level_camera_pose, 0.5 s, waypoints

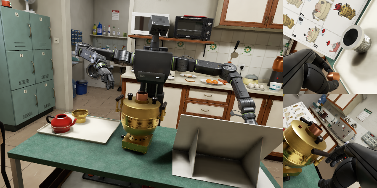R -152 251 919, 19 93 -32, 48 -37 -79, 36, tips 13 15 105, 20 64 106, 5 64 105, -8 33 56, -18 33 50. L 631 461 830, 30 95 -9, 29 0 96, 7, tips 13 -26 104, 13 -52 104, 5 -38 52, -8 -35 47, -18 -35 43. Base. Camera 532, 2 29 96, 100 -8 0
R462563480519593468548463421036t500500500i500500500m500500500r500500500l500500500 L658615458530595491529500596007t500500500i500500500m500500500r500500500l500500500 B500500500

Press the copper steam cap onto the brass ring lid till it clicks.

Rm500501500 L633600460529595486541501591000t501487496i502513496r499499500l500500501
